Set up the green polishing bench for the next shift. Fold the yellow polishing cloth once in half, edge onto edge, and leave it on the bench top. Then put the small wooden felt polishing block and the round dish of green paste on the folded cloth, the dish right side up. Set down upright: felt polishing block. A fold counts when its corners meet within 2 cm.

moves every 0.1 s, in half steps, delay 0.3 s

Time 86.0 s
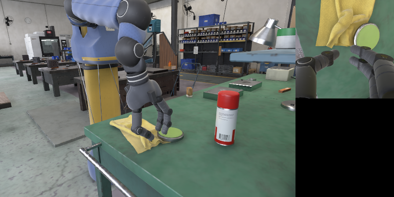C516 R504564381527595517579468553025t500475676i515523678m485523678e429454463

hold
hold
R495496509
R495502509
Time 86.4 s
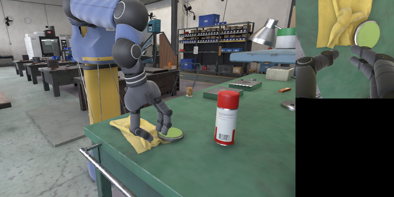C516 R504564381527595517580468550026t500475677i515523678m485524678e429455463

R497512508
R498520510
R500522509
R500518509
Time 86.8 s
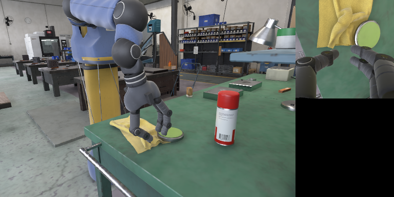C516 R503565380528595517580468550026t500475677i515523678m485524678e430456463

R498514510
R495510509
R495508509
R498504510
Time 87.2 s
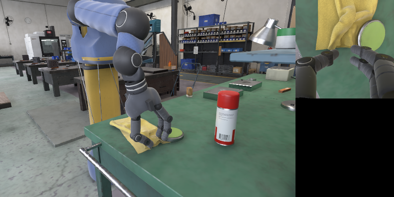C516 R504570380527595517580468550026t500475677i515523678m485524678e432459465

hold
hold
R497500508
R496500506t500498501
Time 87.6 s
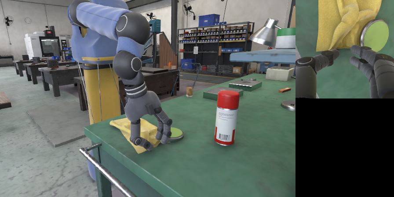C516 R504572380527595517580468550025t500476676i515523678m485524678e434460465

R495498502
R491498500t500497501
R488498499t500496501
R485498496
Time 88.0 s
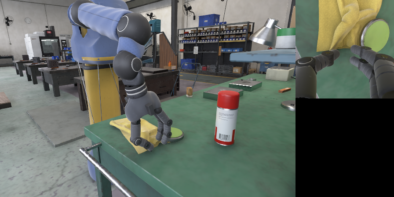C516 R504572380527595517580468550024t500477676i515523678m485524678e436461466

R483498496t500496501
R483498501t500495501
R486498504t500495502
hold
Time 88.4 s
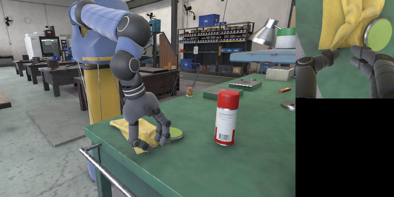C516 R502572377527595517580468550024t500477676i515523678m485524678e438462467

hold
hold
R494498507t500495501
R489498505
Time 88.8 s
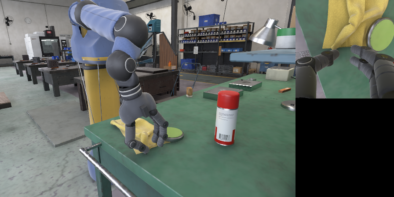C516 R500572376527595517580468550025t500476676i515523678m485524678e438462467

R486500502
R482500499
R480498500t500495502
R480498500
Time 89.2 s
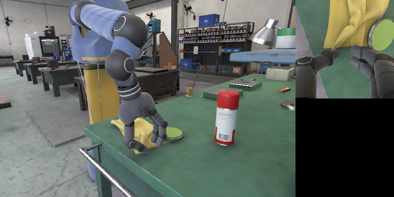C516 R499572375527595517580468550026t500475676i515523678m485524678e437462467

R480500500
R483500501
R488500503
hold
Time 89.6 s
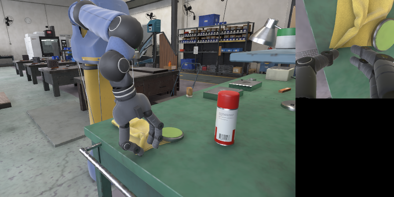C516 R495572373527595517580468550026t500475677i515523678m485524678e436462467

hold
R493500510
R490500507
R489500505
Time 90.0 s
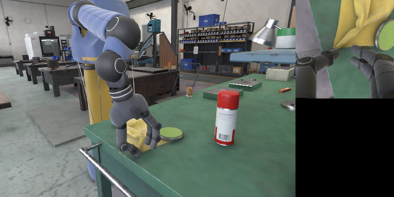C516 R494572373527595517580468550026t500475677i515523678m485524678e436462467

R490500507
R492500508t500494502
hold
R495496509
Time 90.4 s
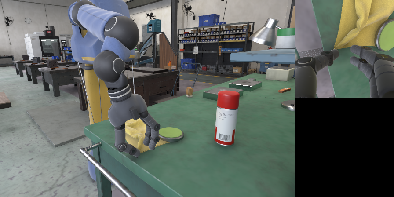C516 R493572372527595517580468551026t500475677i515523678m485524678e435462466

R495490509
R495480509
R496468511t500496500
R499456512t500502499
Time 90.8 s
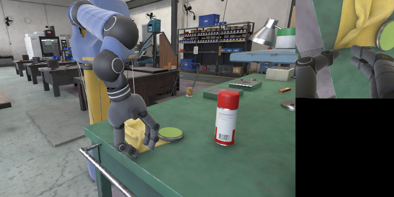C516 R493571372527595517580468550028t500473678i515523678m485524678e435462466

R499454513t500504498e502484499
R499466513t500505499e509496505
hold
hold
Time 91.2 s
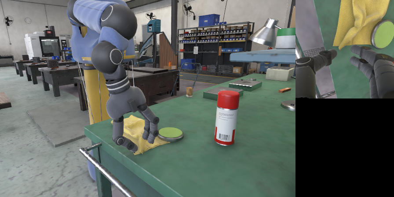C516 R493564372527595517580468550029t500472677i515523678m485524678e432456464

hold
hold
hold
R497496512
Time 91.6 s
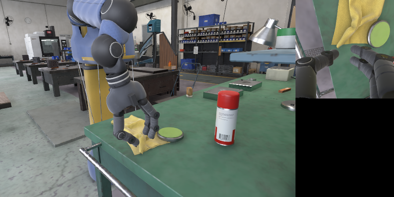C516 R493563372527595517580468550026t500475677i515523678m485524678e432455464

R496496515
R496496515
hold
hold
R495496513t500499500i500501500
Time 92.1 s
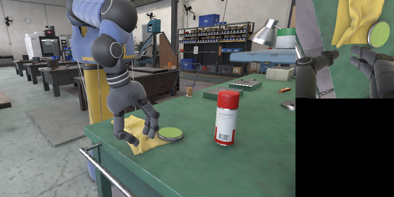C516 R493563373527595517580468550026t500475677i515523678m485524678e430455464

R491490524t500491500i500510500m500509500e463490486
R486480537t500483500i500518500m500517500e414470474
R479474553498500501500t500483500i500517500m500517500e393470470
R478476564496500506500m500512500
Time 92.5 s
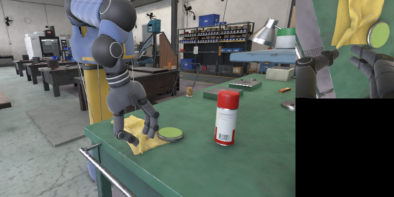C516 R493563374527595517580468550027t500474677i515524678m485524678e425453462

R484484564490500513500i500505500
R494494555485498522500
R498504551483496527500
R498508551484496529500
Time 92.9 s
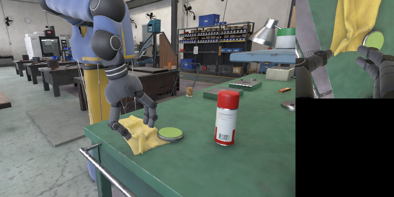C516 R489558384524596514581472551062t500457677i515541678m485541678e400445456

R491508550482498530500
R491508550482498528500e540480506
R494506546483498525500e552474510
R495502539484498524500e559476511
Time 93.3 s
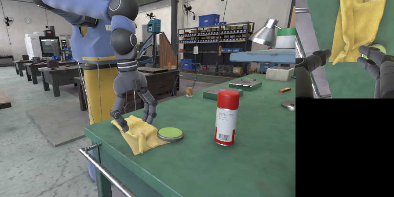C516 R488560394505600502584495555064t500456677i515542678m485542678e402441457

R497510528488498518500
R497520519
R498516510500500504500
R498508505
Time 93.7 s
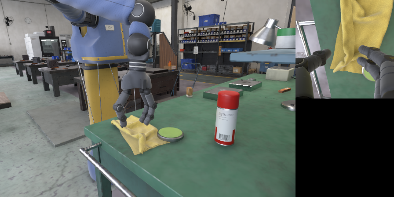C516 R487562402487599490582516555064t500456677i515542678m485543678e409435458

hold
R500496504
hold
hold
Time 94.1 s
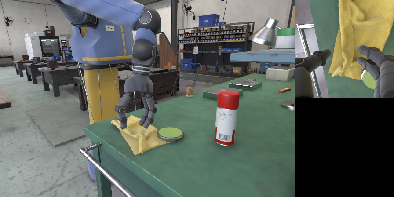C516 R486566404484598489581519555064t500456677i515542678m485542678e411437458

R501496502
R502496499
R504496498
hold
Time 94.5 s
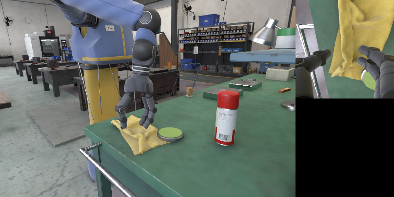C516 R486565404484598489581519555064t500456677i515542678m485542678e411437458

hold
R499498503
R499510503
R497520503
R494520501
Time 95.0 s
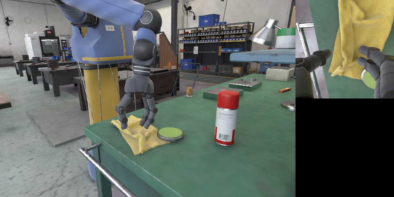C516 R487565403484598489581519555064t500456677i515542678m485543678e412437458

R492514497
R487506495
R482500493
R480496489
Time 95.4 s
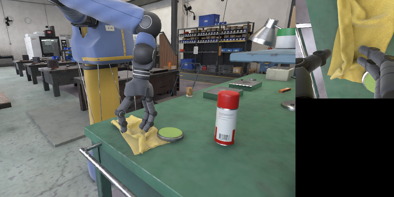C516 R486570403484598489581519555064t500456677i515542678m485542678e412440458

R480496489
R480496489
R480496489
R481496491
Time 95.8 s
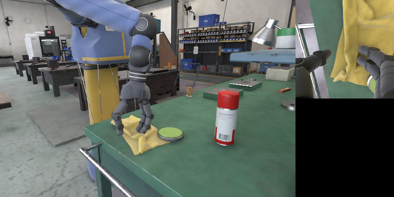C516 R482570400484598489581519555064t500456677i515542678m485543678e409440458

R483496492
R489496496
hold
hold
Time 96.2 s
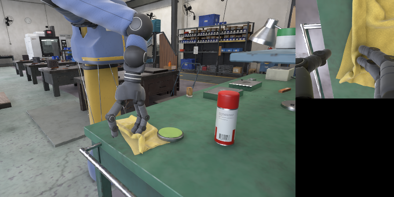C516 R478571398484598489581519555064t500456677i515542678m485543678e406440457

hold
R493496499
R486496493
R483496490
R483498492
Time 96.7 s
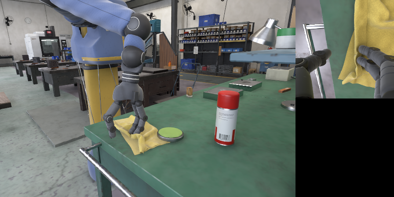C516 R477570397484598489581519555064t500456677i515542678m485543678e405440457

R483498492e502500499
R485496491e502504499
R485494491e499506498
R484498494
